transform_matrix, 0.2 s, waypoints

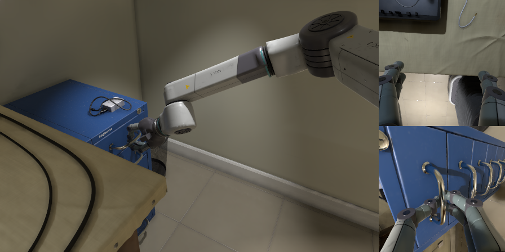R 839 -451 549, 79 0 -62, -62 0 -79, 0, tips 0 -5 143, 12 3 145, -12 3 146. L 567 362 822, 0 0 -100, 0 -100 0, 126, tips 0 75 145, 12 -74 147, -12 -74 147. Camera 366 40 1043, 39 -74 -55, -87 -49 3
right matrix: 0.001 -0.618 0.787 0.839 -1.000 -0.002 -0.001 -0.451 0.002 -0.786 -0.618 0.549; gripper: 0.000; thumb: 0.000 -0.005 0.143; index: 0.012 0.003 0.145; middle: -0.012 0.003 0.146
left matrix: 1.000 0.000 -0.003 0.567 0.000 -1.000 0.001 0.362 -0.003 -0.001 -1.000 0.822; gripper: 0.126; thumb: 0.000 0.075 0.145; index: 0.012 -0.074 0.147; middle: -0.012 -0.074 0.147

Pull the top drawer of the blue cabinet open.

right matrix: 0.001 -0.617 0.787 0.836 -1.000 -0.002 -0.001 -0.451 0.002 -0.787 -0.617 0.551; thumb: 0.000 0.015 0.131; index: 0.012 -0.015 0.136; middle: -0.012 -0.015 0.136
left matrix: 1.000 0.000 -0.001 0.567 0.000 -1.000 0.000 0.362 -0.001 0.000 -1.000 0.822
